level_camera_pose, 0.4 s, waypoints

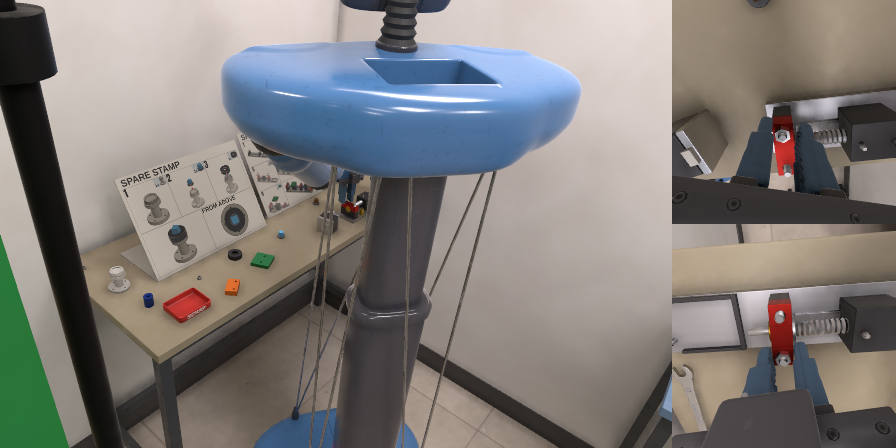R 216 862 1690, 0 100 1, -55 0 -84, 21. L 102 861 1554, 0 100 0, 84 0 54, 24. Base. Camera 1782, 4 53 85, 100 -8 0
R554716673500600501445500416021 L525715639500600500584500554024 B500500500

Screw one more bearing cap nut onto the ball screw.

R553709668498600507448505415021 L518709633498600502582500557027
